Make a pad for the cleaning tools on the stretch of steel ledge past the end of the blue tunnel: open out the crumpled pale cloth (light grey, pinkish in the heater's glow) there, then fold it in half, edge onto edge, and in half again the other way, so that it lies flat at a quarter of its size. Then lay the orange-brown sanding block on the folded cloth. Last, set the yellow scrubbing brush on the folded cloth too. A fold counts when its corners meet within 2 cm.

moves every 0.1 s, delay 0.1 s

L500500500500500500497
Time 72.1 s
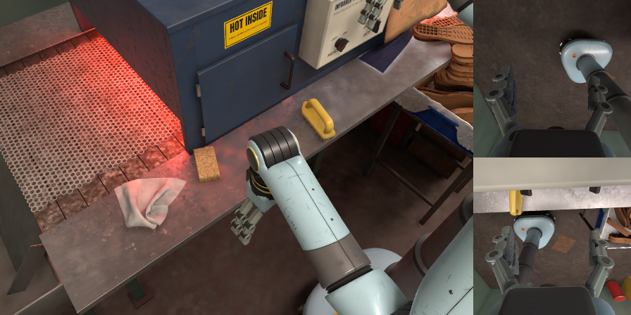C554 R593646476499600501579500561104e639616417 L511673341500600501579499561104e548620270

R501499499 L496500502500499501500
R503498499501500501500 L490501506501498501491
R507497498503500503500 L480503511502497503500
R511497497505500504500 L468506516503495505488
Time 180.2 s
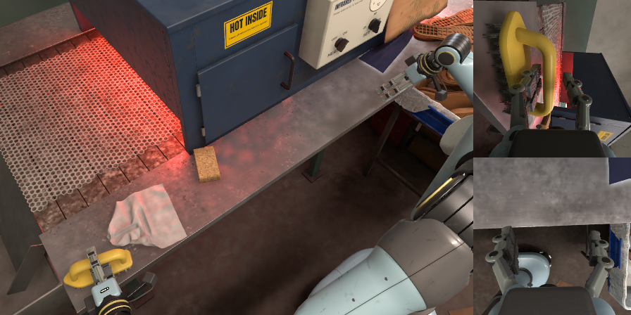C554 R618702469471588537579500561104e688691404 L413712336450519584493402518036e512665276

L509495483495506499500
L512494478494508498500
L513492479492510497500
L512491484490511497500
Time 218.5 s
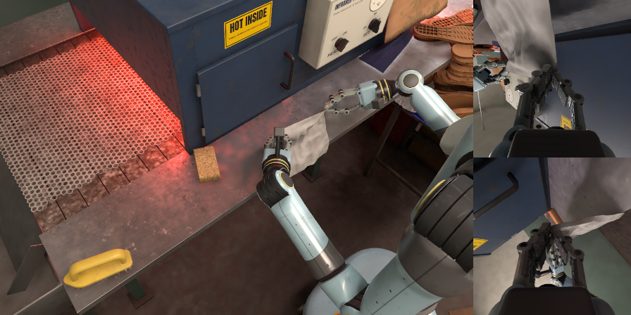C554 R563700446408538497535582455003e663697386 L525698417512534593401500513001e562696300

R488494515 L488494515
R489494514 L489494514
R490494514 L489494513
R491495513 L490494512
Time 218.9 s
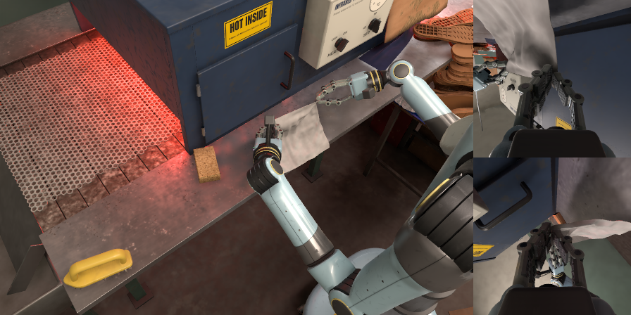C554 R557697453408538497535582455003e658695393 L519696424512535593401500513001e558696307

R492495510 L492495510
R495496507 L495496507
R497498504 L497498504
hold
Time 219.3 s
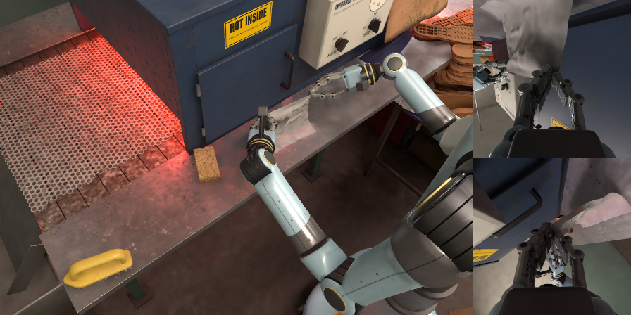C554 R554695457408538497535582455003e654694398 L516694428512534593401500513001e555695312

hold
hold
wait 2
R500501500 L500501499
R501503499 L500503499
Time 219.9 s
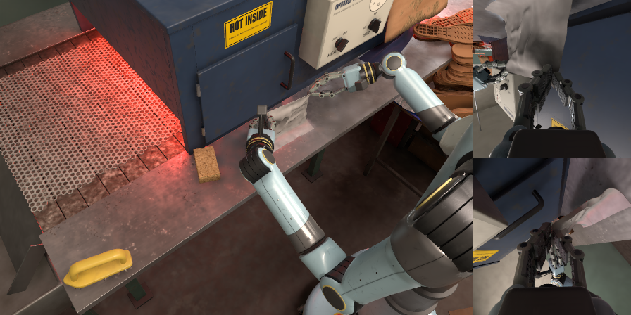C554 R553695458408538497535582455003e654694399 L516694429512534593401500513001e554695313

R501506499 L501506498
R501508499 L502509498
R501510499 L502510497
R502510498 L502510497
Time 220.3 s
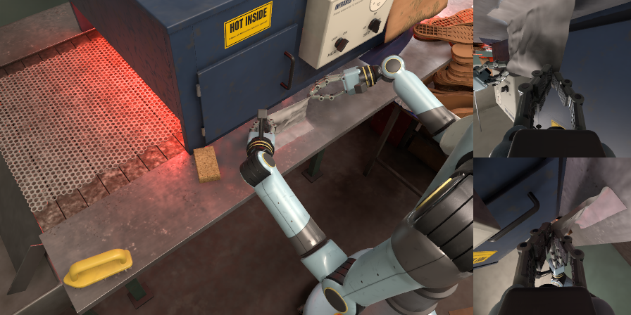C554 R554698458408538497535582455003e654694398 L516697428512534593401500513001e555695312

R502510498 L503511497
R502510498 L503511496
R502511498 L503511496
R502511497 L503510496
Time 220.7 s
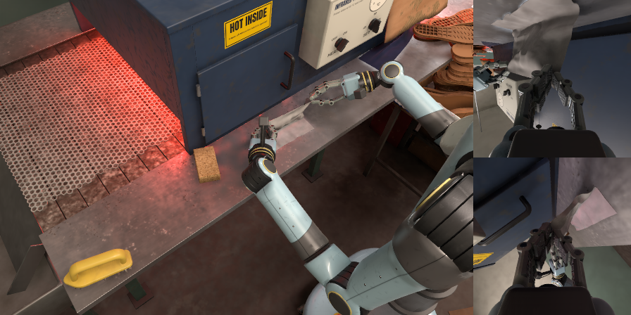C554 R554703457408538497535582455003e655694396 L517702426512534593401500513001e557696310

R502510497 L503510496
R502509497 L503509496
R502507498 L502507497
R501504499 L502504498
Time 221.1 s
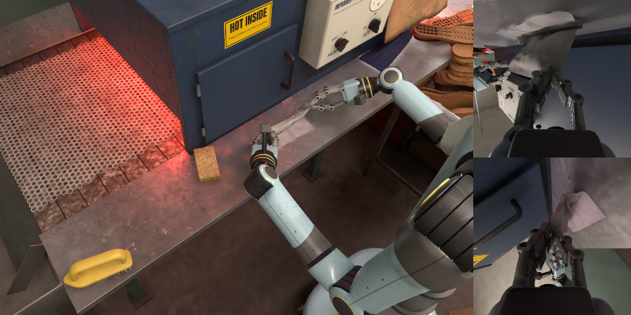C554 R555708456408538497535582455003e657695395 L518706425512534593401500513001e559696308

R501502500 L501502499
hold
hold
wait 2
R500500500 L499501502
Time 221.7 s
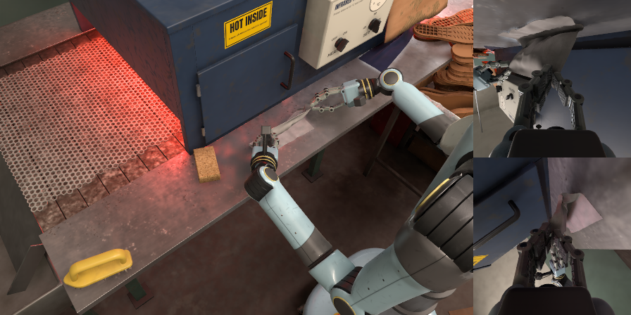C554 R555708456408538497535582455003e657695395 L519707425512534593401500513001e559696308

R499502500 L497502504
R498504501 L494504507
R498505501 L491505509
R498507501 L490507509
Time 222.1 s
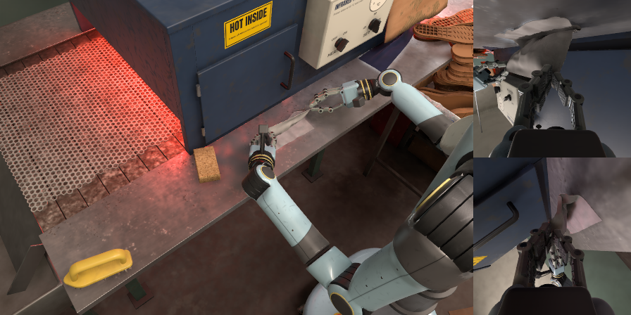C554 R555710456408538497535582455003e657695395 L517709427512534593401500513001e558696309

R498508500 L491507509
R499508498 L494508505500500500500
R502509496 L497509501500501500500
R504510494500499501500 L500511496
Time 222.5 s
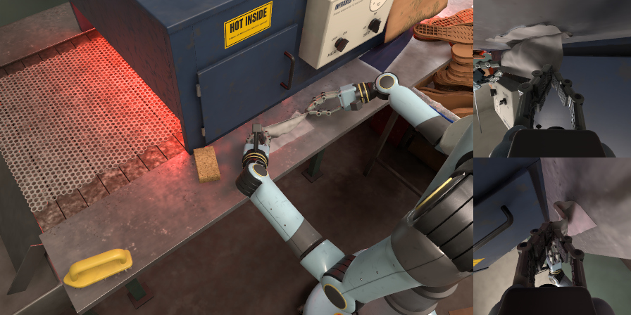C554 R554713456407538497535582455003e656695395 L513712430513534593401500513001e555695314

R504510493 L502511494500501500500
R504510493500499501500 L503511494500502500500
R504510493 L502511494
R504511493 L502510494
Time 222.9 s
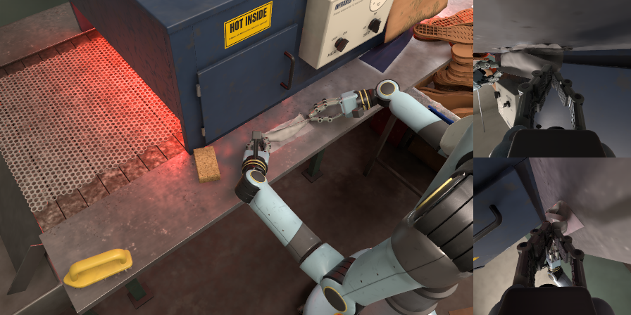C554 R556718453407537496534583455003e658695392 L514717428515534593401500516001e555695312

R504511493 L503510495
R504510494 L503509495
R503509495 L502508495
R503507496 L501506496
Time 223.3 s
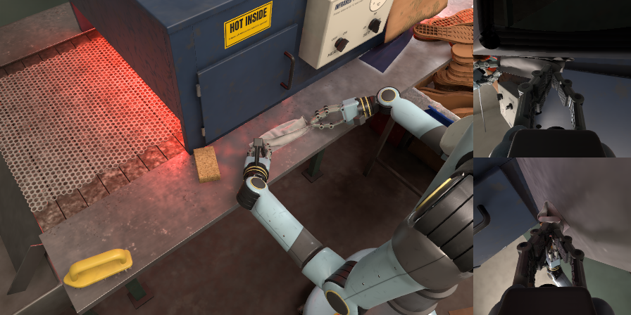C554 R557723450407536496534583455003e659696390 L515721426515534593401500516001e556695310

R502504497 L501504498
R501502499
hold
hold
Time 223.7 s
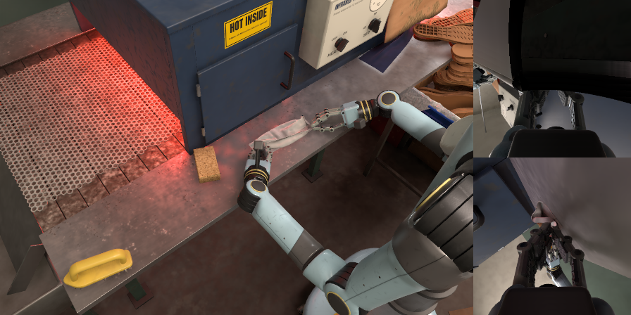C554 R557725449407537496534583455003e660696389 L515723425515534593401500516001e556695310

hold
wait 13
R500495501 L499496501
R498490503 L498491502
R495482506 L496484505
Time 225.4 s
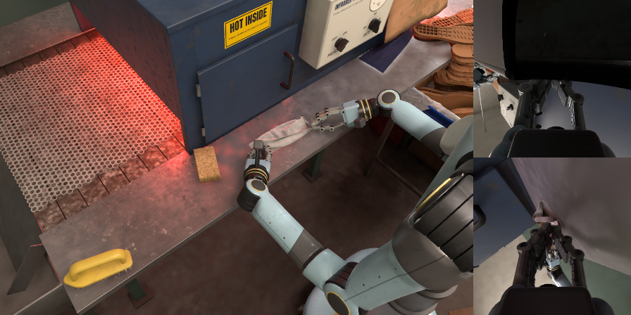C554 R557723449407537496534583455003e660696389 L515722426515534593401500516001e556695310

R494475508 L494477507
R494468508 L495471507
R495465506 L497468504
R499463501 L502465497
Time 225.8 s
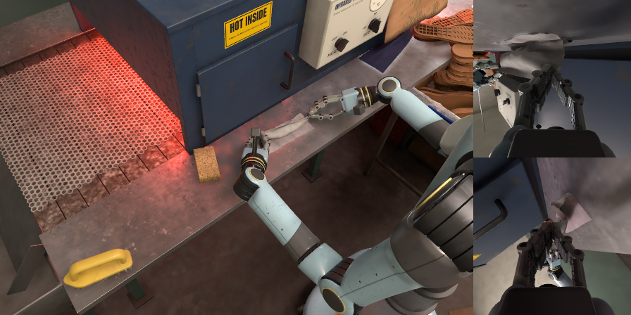C554 R555712453407537496535583455003e657696392 L513712428515534593401500516001e554695312

R502462497 L508463491
R505461493 L512462486
R507462489 L514462483
R510465486 L517465480
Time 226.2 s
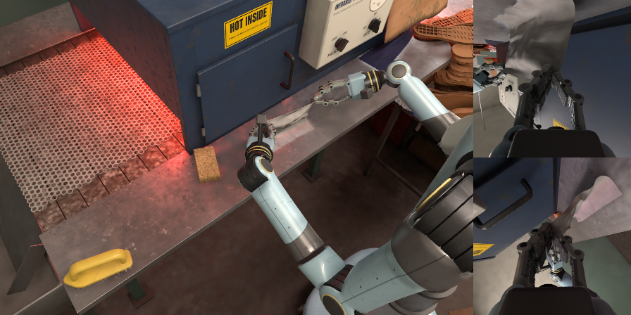C554 R556695451407537496535583455003e656695392 L517696424514535593401499515001e553695308

R512468483 L519468477
R515473479500499501500 L522473474
R517478476 L524478472
R519485474 L524485471
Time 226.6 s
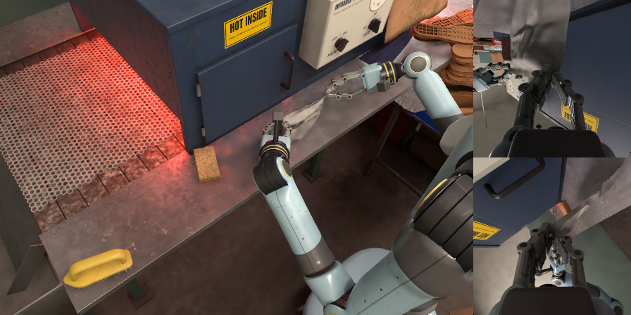C554 R562682443407536496534583456003e658696389 L525683413514535593401499515001e554695298

R520492473 L523492471
R520499473 L522499473
R519505474 L521504475
R517511477 L518511479
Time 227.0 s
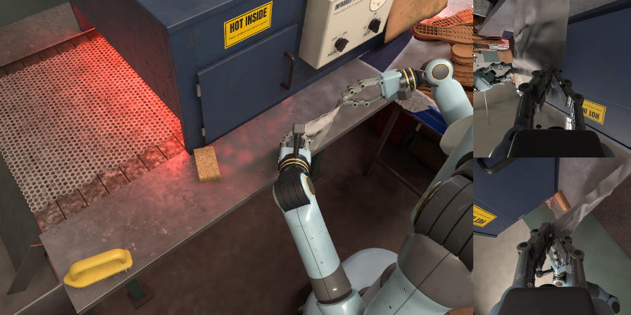C554 R571680432407536496534583456003e665697379 L535680401514534593401499515001e557692283

R513517482 L514517483
R509522488 L509521488500501500500
R506524493 L505524493
R503525497 L502525498
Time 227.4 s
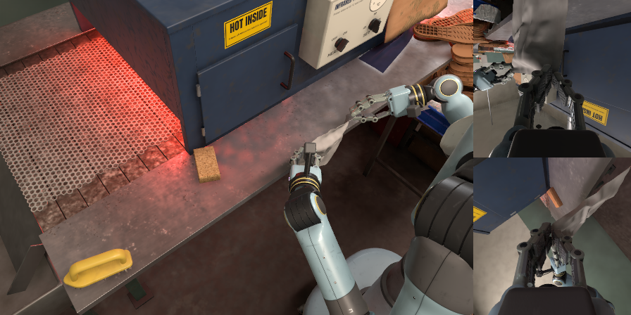C554 R576687425407536496534583456003e673696368 L540688394515534593401499516001e563689272

R500525500 L500525501
R497521504 L497521504
R494516508 L494516507
R491511513 L490510512
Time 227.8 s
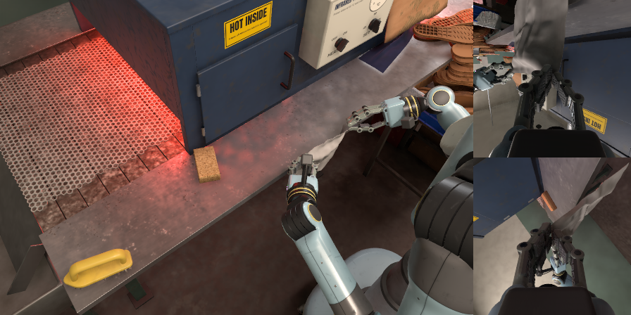C554 R575697426407536496534583456003e676695366 L539698395515534593401500516001e569690272

R488506516 L487505515
R488500516 L487501516
R488496515 L488497515
R489492515 L489491514
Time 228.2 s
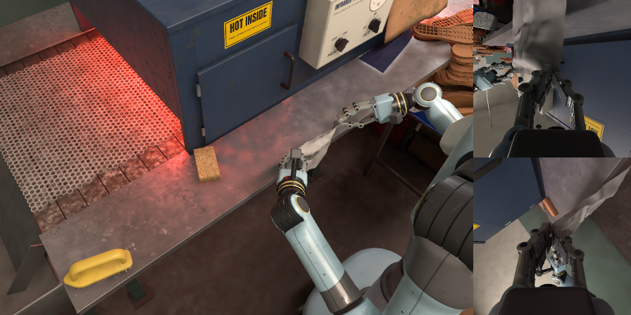C554 R570699432407536495534583456003e671696372 L534700402515534593401500516001e567693280

R490488514 L489488513
R490486513 L490487513
R491487512 L490487512
R491489511 L491488511
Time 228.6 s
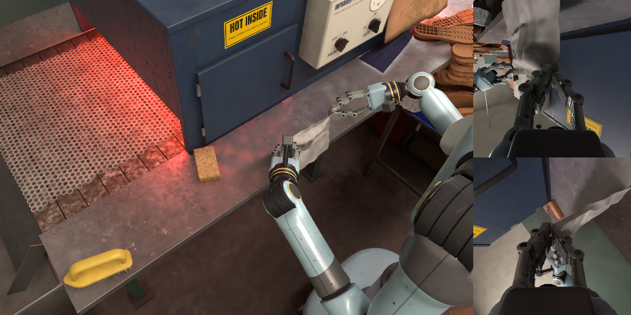C554 R566694438407536496534583456003e666697379 L529695407515534593401500516001e562694287

R492491511 L491490511
R492494511 L492495511
R492500511 L492500511
R491507512 L491506511
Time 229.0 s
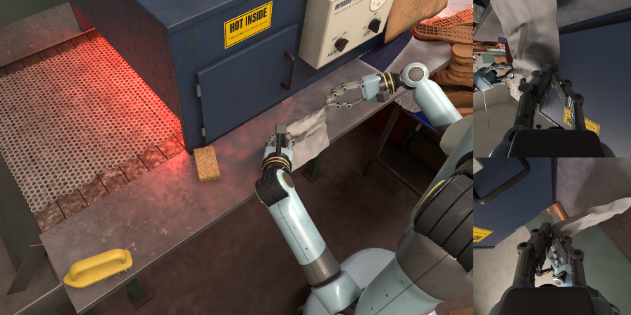C554 R562691443407536495534583456003e662697385 L526692412515534593401500516001e558695294

R491511512 L490511511
R491514512 L490514512
R491515512 L491515512
R492515512 L491515511
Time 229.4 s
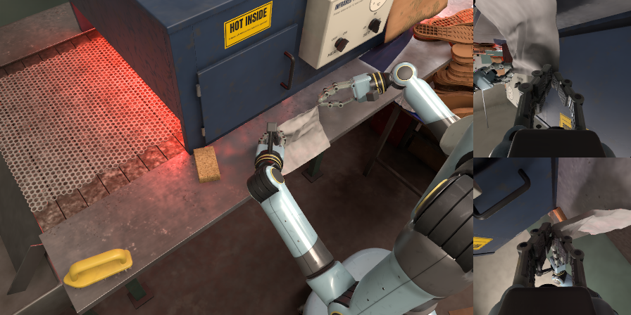C554 R558696448407536495534583456003e659696390 L521697418516534593401500517001e557695300

R492514511 L491514510
R492513510 L491513510
R493513510 L492513510
R494512510 L493512509
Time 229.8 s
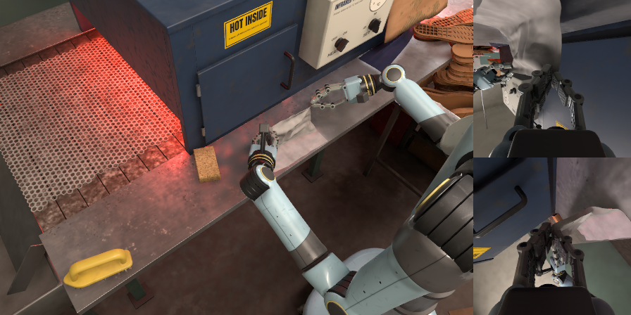C554 R554703453407536495534583456003e656695393 L518703423516534593401500517001e555695305

R494510508 L494511507
R496507505 L496508505
R498504503 L497504503
hold
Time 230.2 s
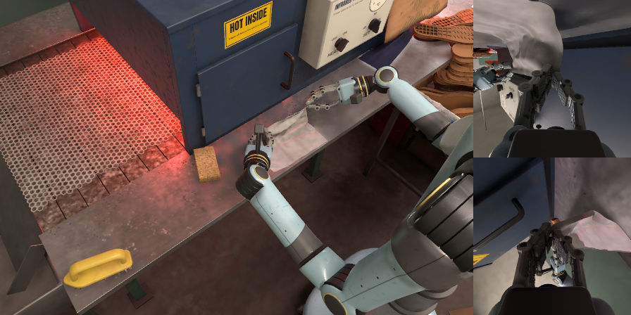C554 R552707456407536495534583456003e654694396 L515707426515534593401500517001e554695309

R500500500
hold
R500500500
hold
R502500498 L501500499
R504500495 L502501497
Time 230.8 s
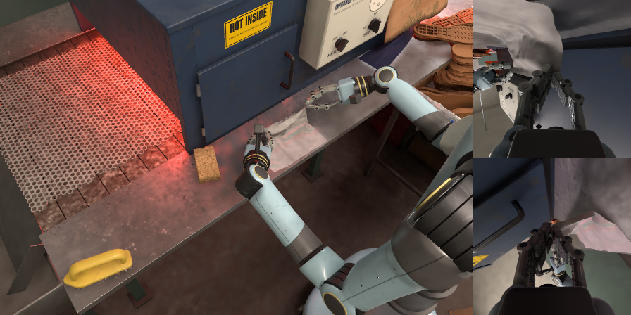C554 R552707457407536496534583456003e654694397 L515707426515534593401500516001e554695309

R507501490 L504502494
R510502487 L506502493502499500500
R511503486 L507502492505498499500
R511504486 L508504491507498499500
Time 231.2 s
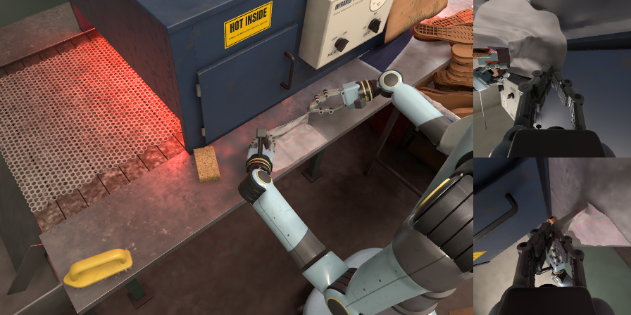C554 R555708452407536496534583456003e656695393 L517708423514532594401499515001e556695307

R510506486 L508506490508497499500
R509507487501500501500 L508507490509497499500
R509509488503500502500 L508508490509497499500
R509511488504500503500 L507510491508497499500
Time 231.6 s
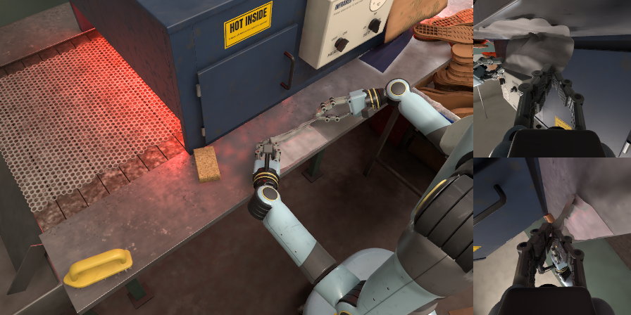C554 R559711447407535496533584457003e661696387 L520711419511520597401499511001e561696300

R509512489504500503500 L507511491508497499500
R509513490504500503500 L507512491508497499500
R508513491504500504500 L506512492507497500500
R507513491504499504500 L505511493507498500500
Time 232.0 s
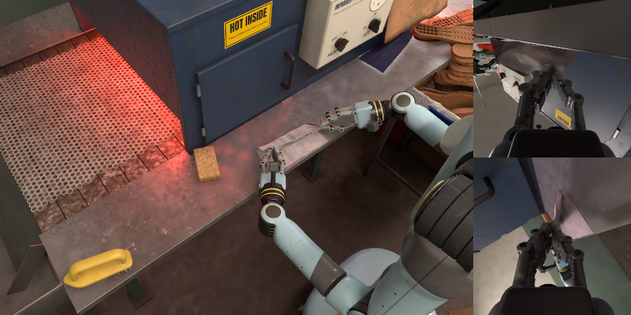C554 R563716442405531499529588462003e666697380 L523716415507508599400500507001e566696296

R505513493505499503500 L505511494507499500500
R504513495505500503500 L504511496507499499500
R503512496504500504500 L503510497507498499500
R503511496503500503500 L503508497506498500500
